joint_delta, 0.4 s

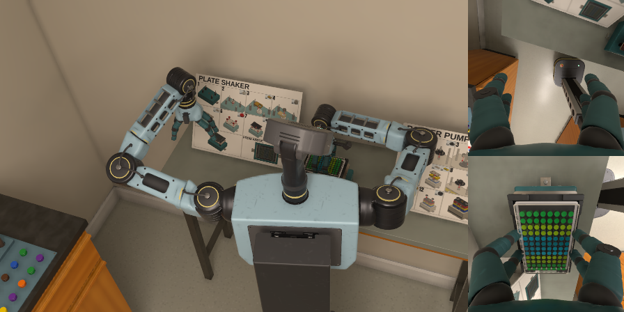R joints 80 29 -86 101 -99 90 86, 447 -63 126, 0 0 -100, -97 26 0, 76, tips 19 -45 131, 19 47 131, -19 47 131, -19 -45 131. L joints 110 77 -79 113 -73 116 -50, 379 347 344, 0 0 -100, 0 -100 0, 112, tips 19 66 131, 19 -66 131, -19 -66 131, -19 66 131. Torso joints 779. Base. Camera -830 -96 1638, 64 17 -75, 12 -98 -12

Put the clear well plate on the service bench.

R510500509503511512502485t500509500i500486500m500486500r500513500 B500500500
